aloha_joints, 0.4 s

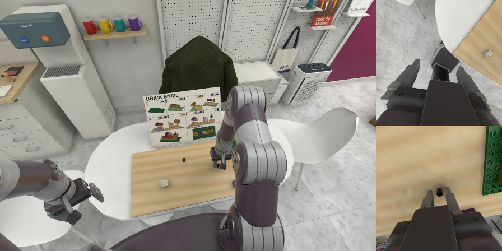R joints 15 41 26 101 0 12 -6, 399 -282 37, -1 0 -100, -16 -99 0, 32. L joints 20 -11 26 133 0 33 -1, 266 263 238, 0 0 -100, 34 -94 0, 94. Torso joints 676. Base. Camera 18 -20 820, 64 -17 -75, -25 -97 0
[0.350, -0.198, 0.447, 2.322, 0.003, 0.568, -0.009, 1.00, 0.268, 0.712, 0.462, 1.768, -0.006, 0.204, -0.104, 0.34, 0.676, 0.000, 0.000, 0.000]

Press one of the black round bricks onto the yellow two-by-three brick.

[0.349, -0.198, 0.447, 2.322, 0.002, 0.568, -0.007, 1.00, 0.268, 0.725, 0.472, 1.763, -0.007, 0.178, -0.103, 0.08, 0.676, 0.000, 0.000, 0.000]
